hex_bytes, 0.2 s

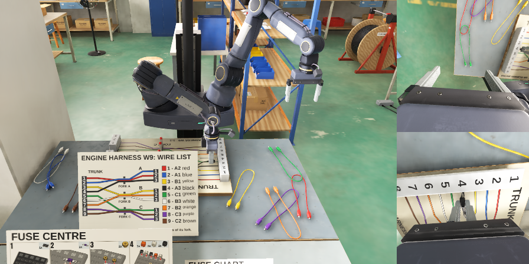R 55 825 1103, 0 100 0, 2 0 -100, 12. L 431 543 1151, 0 100 0, -100 0 -2, 110. Base. Camera 878, 0 52 85, 100 0 0

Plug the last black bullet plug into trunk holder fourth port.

80E8097FE800800800FFF800800800800800800000800800800
